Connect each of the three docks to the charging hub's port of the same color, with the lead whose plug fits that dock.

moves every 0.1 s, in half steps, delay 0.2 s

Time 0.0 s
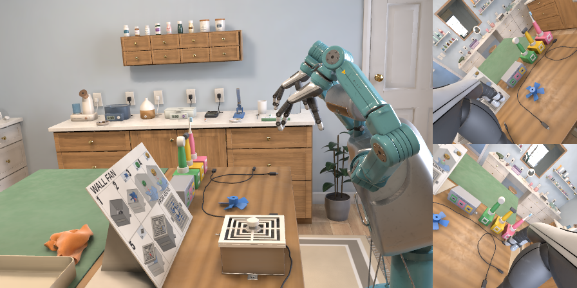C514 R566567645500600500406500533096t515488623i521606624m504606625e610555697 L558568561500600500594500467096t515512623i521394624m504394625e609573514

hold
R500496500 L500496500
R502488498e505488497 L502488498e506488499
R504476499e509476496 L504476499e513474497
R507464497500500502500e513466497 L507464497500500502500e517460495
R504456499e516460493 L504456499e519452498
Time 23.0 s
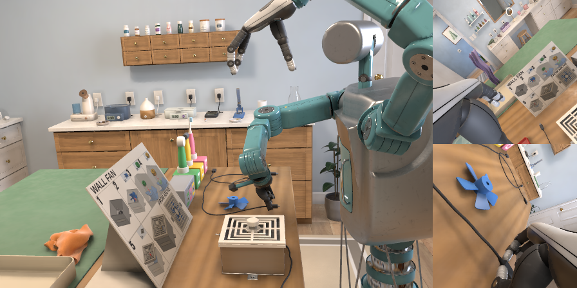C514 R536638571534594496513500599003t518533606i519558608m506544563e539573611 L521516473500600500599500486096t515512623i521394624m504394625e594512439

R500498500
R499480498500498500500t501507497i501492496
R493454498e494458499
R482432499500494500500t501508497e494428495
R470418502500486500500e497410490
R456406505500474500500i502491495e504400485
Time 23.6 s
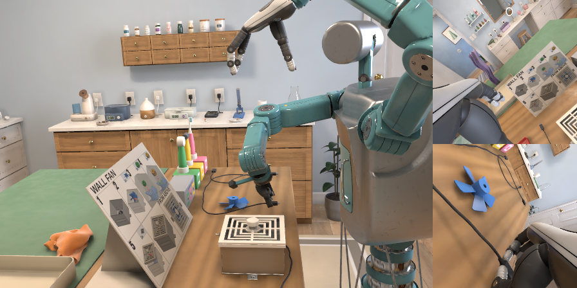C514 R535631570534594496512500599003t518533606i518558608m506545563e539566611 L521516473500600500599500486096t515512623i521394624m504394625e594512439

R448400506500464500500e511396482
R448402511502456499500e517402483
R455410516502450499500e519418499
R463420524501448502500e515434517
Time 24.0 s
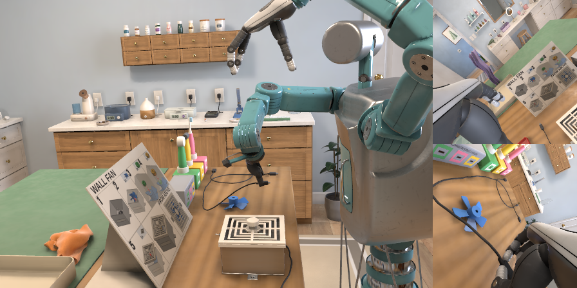C514 R526612572534594503491500600003t518533607i519558608m506545563e540545607 L521516473500600500599500486096t515512623i521394624m504394625e594512439

R469426532500448500500t500509496e514446532
R475434543502448499500t501511495i502489494e516450548
R479438550500446500500t501513494i502488493e526436555
R485446558501446502500t501514492i502486491e539424563
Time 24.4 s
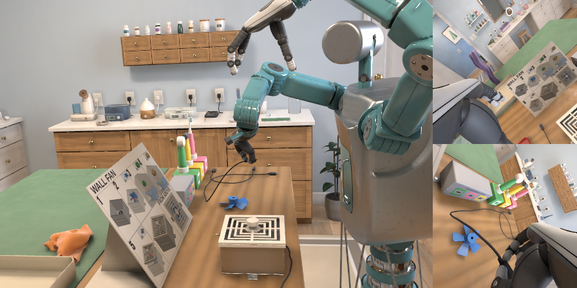C514 R518595578531594516456500590003t518533607i519558608m506545563e544533614 L521516473500600500599500486096t515512623i521394624m504394625e594511439

R493450565501448502500t502516491i502485490e549422566
R498454571502448499500t502517490i502483489e552438584
R500458574502448499500t502518490e551460599
R501466579500448500500e551482609
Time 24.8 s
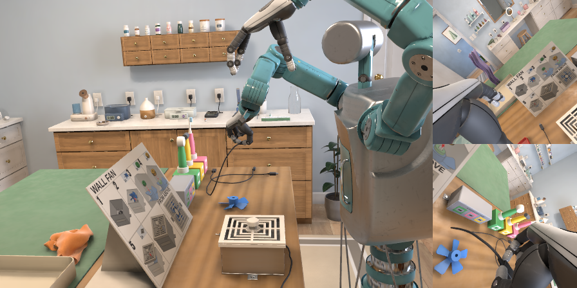C514 R516585591522594527425499567003t518533607i518558608m506545563e553518628 L521516473500600501599500486096t515512623i521394624m504394625e594512439

R504472579500448500500e557494615
R509480583500448500500e565508619
R516490585500448500500e570530625
R518504586500448500500e574552624
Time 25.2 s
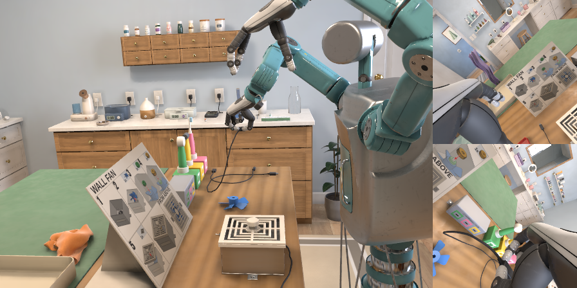C514 R516578607511594533406499534003t518534607i519558608m506545563e565516651 L521516473500600501599500486096t515512623i521394624m504394625e594512439

R519516583502448499500
R519528580502448499500
R518536576501448502500
R520546572501448502500
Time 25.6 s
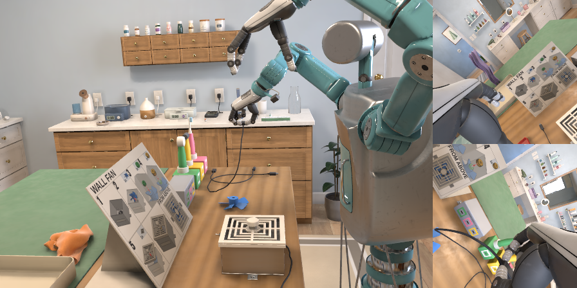C514 R519579625498594535400499497003t518534607i519558608m506545563e582529676 L521516473500600501599500486096t515512623i521394624m504394625e594512439

R521554566500448500500
R521558562500448500500
R515562558500446500500
R510566555500446500500
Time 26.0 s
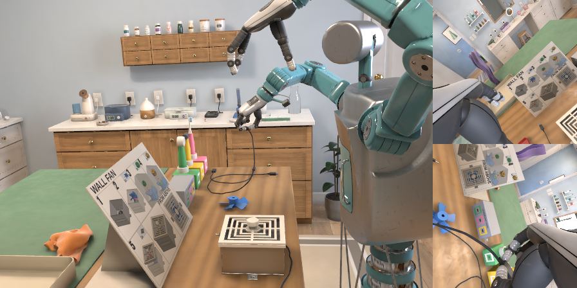C514 R523589639484593532408498460003t518534607i519558608m506545563e603548689 L521516473500600501599500486096t515512623i521394624m504394625e594512439

R503570548500446500500
R494574539501448502500
R484578529501448502500
R470580517501446502500
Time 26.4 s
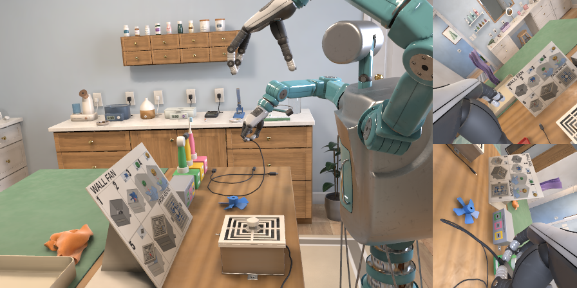C514 R524603649473593523430497429003t518534607i519558608m506545563e615559691 L521516473500600501599500486096t515512623i521394624m504394625e594512439

R455578503501446502500
R440578492501450502500
R427578484501454502500
R414572481501464502500
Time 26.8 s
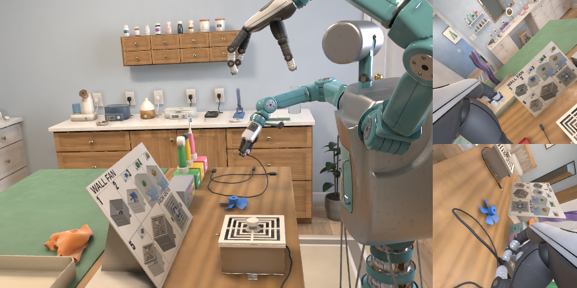C514 R517619651466593512460497408003t518534607i519558608m506545563e603558690 L521516473500600500599500486096t515512623i521394624m504394625e594512439

R409562485500474500500
R408544493500486500500e400528455
R412528502500494503500e414524454
R423514507e432522458
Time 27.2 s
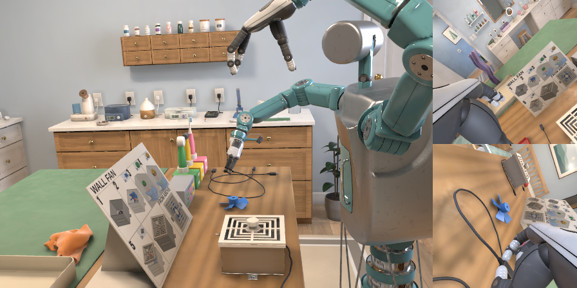C514 R499634648465593503483497402003t518534607i519558608m506545563e579563682 L521516473500600500599500486096t515512623i521394624m504394625e594511439

R438506506501500502500e448524463
R454502504
R466500505t502517491
R481500504t502515492i502485490
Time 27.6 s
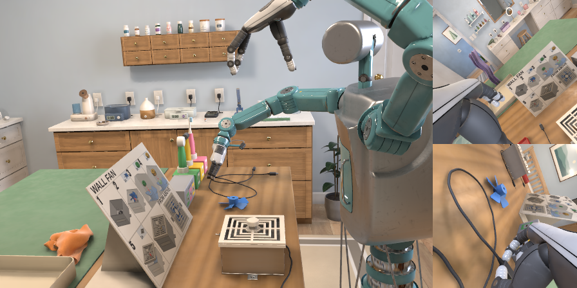C514 R484636649464593503484497401003t518534607i519558608m506545563e567567674 L521516473500600500599500486096t515512623i521394624m504394625e594511439

Rt501511495i501489493m500501499
Rt501508496i501491494
hold
Ri502492495m500500501
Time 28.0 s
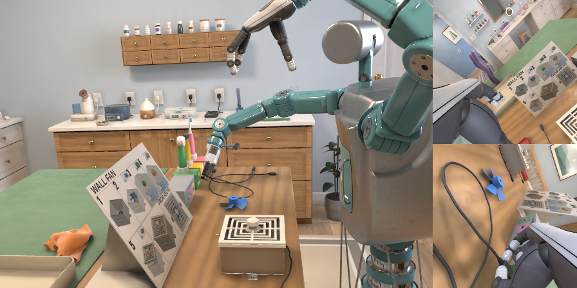C514 R480637650463593503484497401003t518533607i518558608m506545562e565568673 L521516473500600500599500486096t515512623i521394624m504394625e594511439

R501500502500498500500
R500502503499494498500
R500504503498490497500e486518488
R501506504499488496500
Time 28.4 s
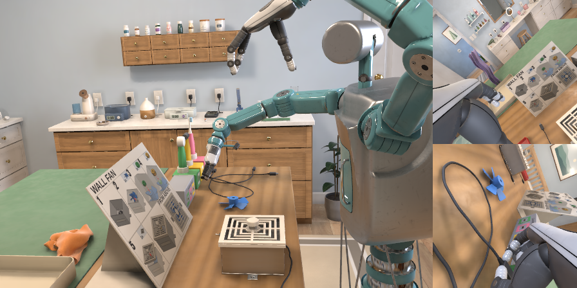C514 R481637650463593503485497401004t518533607i519558608m506545563e565569672 L521516473500600500599500486096t515512623i521394624m504394625e594511439

R501506504499490496500
R497500502499494498500
R494498502
R494498502
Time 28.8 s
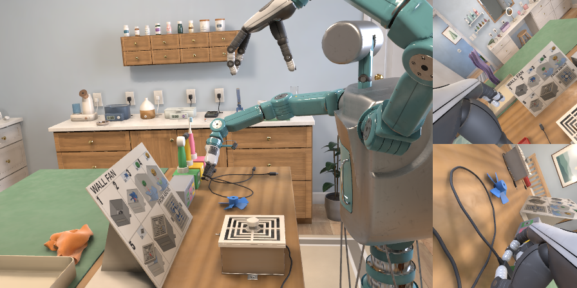C514 R481638650466594499492496400004t518533607i519558608m506545563e562571669 L521516473500600500599500486096t515512623i521394624m504394625e594512439

R494500502
R494502502
R493500500i501491495
Rt500511495i501489494
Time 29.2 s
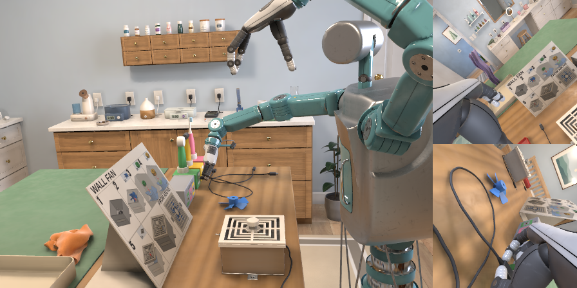C514 R480637651466594498493496400004t519533607i519558608m506545563e561572668 L521516473500600500599500486096t515512623i521394624m504394625e594512439

Rt500513494i502488492
Rt500515492i503486491
Rt501516491i504485490
Rt501518490i504483489
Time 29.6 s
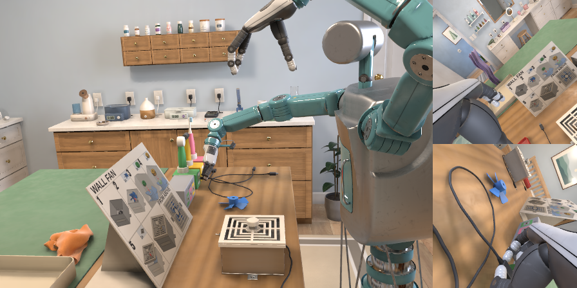C514 R479638650466594498493496400004t519533607i518558608m506545563e561572668 L521516473500600500599500486096t515512623i521394624m504394625e594512439

R492500503
hold
R488500504499500498500e491512484
R486500505e487516482
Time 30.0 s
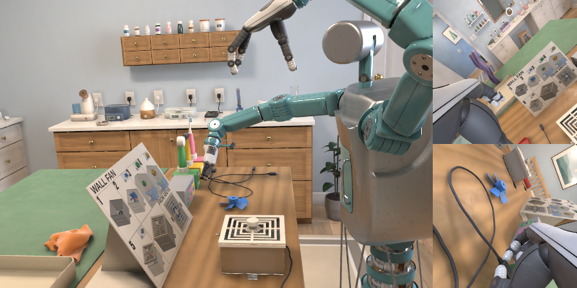C514 R479638650466594498493496400003t519533607i518558608m506545563e560572668 L521516472500600500599500486096t515512623i521394624m504394625e594512439

R485500503
R485498503
R488498504
R486498505501502502500
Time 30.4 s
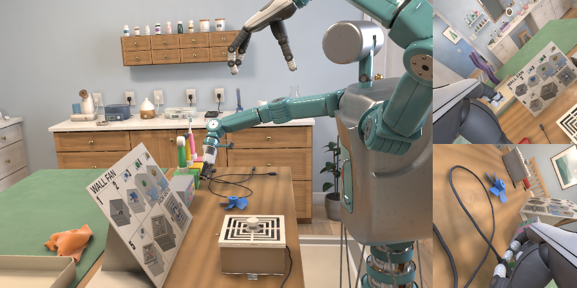C514 R478638651467594498494495400003t521534607i518558608m506545563e559574665 L521516473500600500599500486096t515512623i521394624m504394625e594512439

Rt498517490i504483488
hold
hold
R491498504500502500500
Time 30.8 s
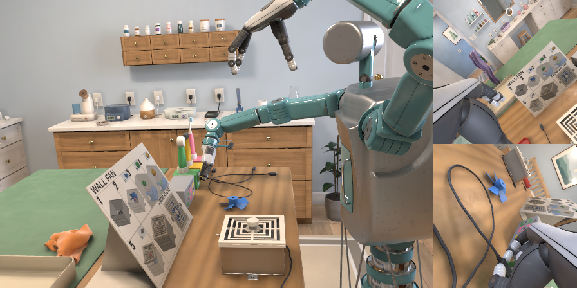C514 R478638651467594498493496400003t522534607i518558608m506545563e558574664 L521516472500600500599500486096t515512623i521394624m504394625e594512439

hold
hold
R498500504
R504500502t498513493i503486491
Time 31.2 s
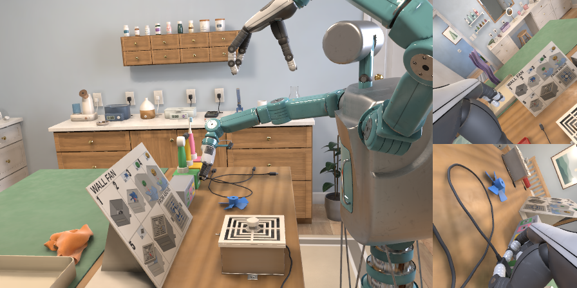C514 R477638651467594498493496400003t522534607i518558608m506545563e558574664 L521516472500600500599500486096t515512623i521394624m504394625e594512439

R506500501t499505498i501495498
Rt501500500i500501500
Rt502499500
Rt501498500i500502500
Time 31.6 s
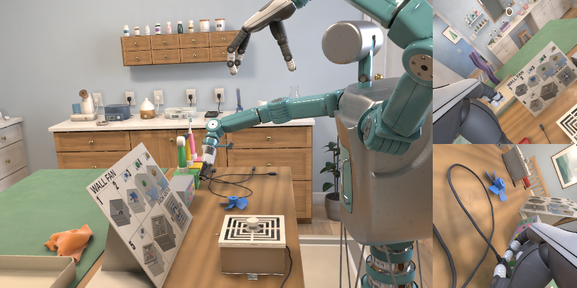C514 R478638651467594498493496400003t520534607i518558608m506545563e559574666 L521516473500600500599500486096t515512623i521394624m504394625e594512439

Rt501497500i500502499
Rt500496499i500503499
Rt499498500i499503500m500500501
R501500502t497500500m500499505
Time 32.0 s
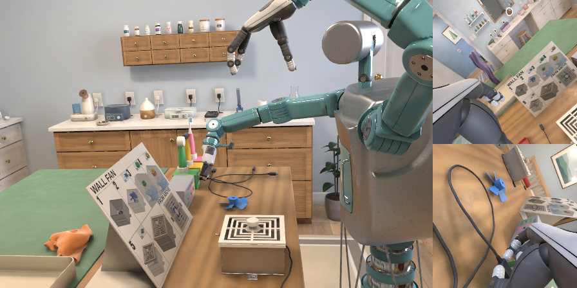C514 R478638651467594498493496400009t522530607i518561607m506545563e559574666 L521516473500600500599500486096t515512623i521394624m504394625e594512439

R508502501503504500500t497501500m500498507
R516502501506508501500t497501500m500498508
R520502500506510501500m500500506
R519502499504510502500m500500503
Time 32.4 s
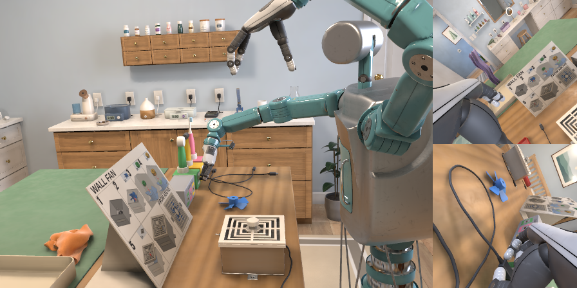C514 R480638651467594501490498401008t519530607i518563608m506543570e562573669 L521516473500600500599500486096t515512623i521394624m504394625e594512439

Rm500500502
R504502499
R502500499500500500500
Rt500505500i501495500
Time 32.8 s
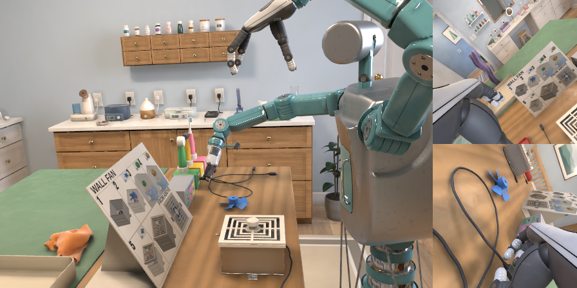C514 R482638651466594505485500401008t518530607i518564608m506543573e566572673 L521516473500600500599500486096t515512623i521394624m504394625e594512439

hold
Ri501495500
Ri501495500
Ri500495500
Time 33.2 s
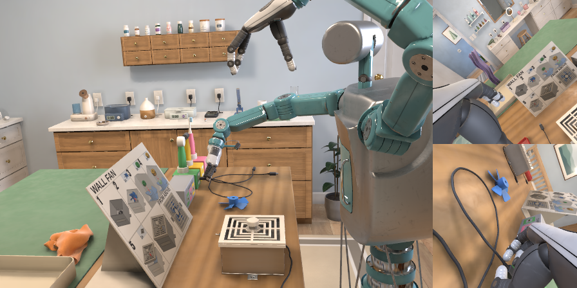C514 R482638651466594505485500401001t518535607i519559608m506543574e566572673 L521516473500600500599500486096t515512623i521394624m504394625e594512439

Rt500502500i500495500
Rt500503499i501494499
Rt500503500i501494499
Rt500502498i501496497
